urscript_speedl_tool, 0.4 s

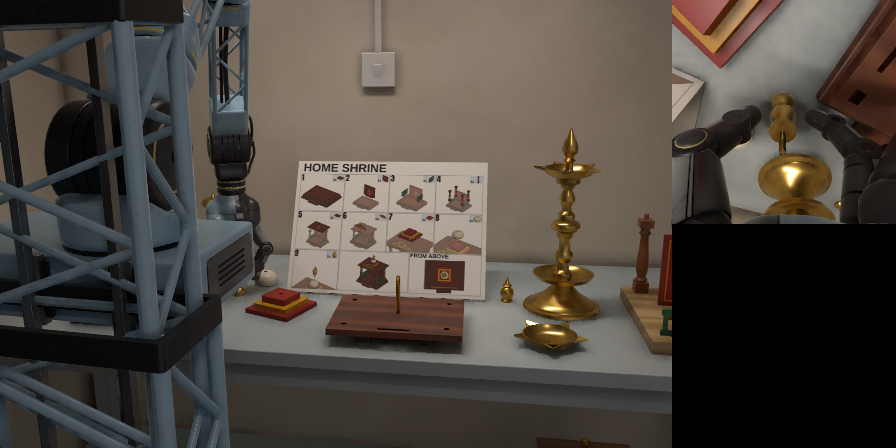R -224 472 1455, 0 100 0, -97 0 -23, 49, tips 0 -38 176, 30 124 157, 0 34 178, -30 125 157. Camera 521, -1 25 97, 100 2 0

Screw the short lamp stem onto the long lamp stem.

speedl(in_tool([0.002, 0.002, 0.000, 0.00, 0.00, 0.00]), a=5)
rq_move(196)
set_thumb([0.000, 0.014, 0.000])
set_index([0.000, 0.000, 0.000])
set_middle([0.000, -0.011, 0.000])
set_ring([0.000, 0.000, 0.000])
